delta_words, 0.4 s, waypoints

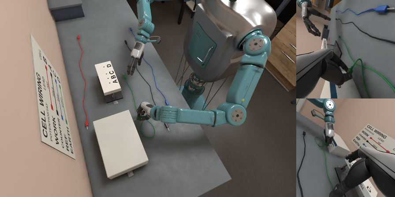R -29 707 598, -13 94 -32, -36 -34 -87, 96, tips 15 -12 123, 21 106 124, 4 106 125. L 3 784 339, -44 88 -20, 41 0 -91, 0, tips 15 -37 123, 16 -58 125, 6 -45 63. Base. Camera 1711, 5 87 50, 100 -6 0

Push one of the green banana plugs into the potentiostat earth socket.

R right 0t500500500 L left 6 near 2t505469484i506529485m500500500 B500500500
